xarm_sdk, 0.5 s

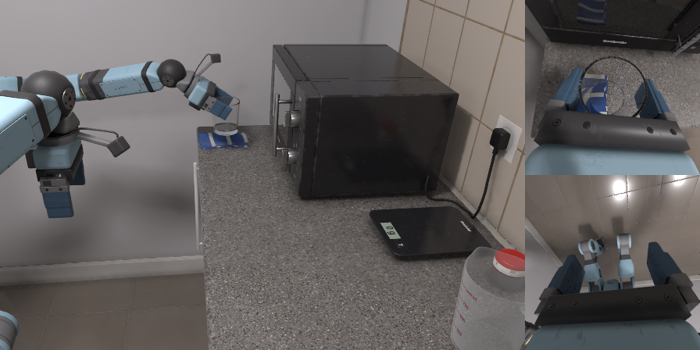R 573 -139 186, 0 0 -100, 0 -100 0, 94. L 883 407 129, 84 -10 -53, -12 -99 0, 79. Camera 788 -878 617, 14 87 -48, 99 -14 3
right.set_servo_cartesian([573.1, -139.2, 185.6, 180.0, 0.0, -0.1])
right.set_gripper_position(850)
left.set_servo_cartesian([883.2, 407.3, 128.5, -179.6, -58.2, -7.3])
left.set_gripper_position(714)

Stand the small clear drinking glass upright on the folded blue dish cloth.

right.set_servo_cartesian([572.8, -139.4, 185.7, 180.0, 0.0, -0.1])
left.set_servo_cartesian([880.0, 442.3, 99.7, -179.4, -58.2, -7.3])
left.set_gripper_position(643)
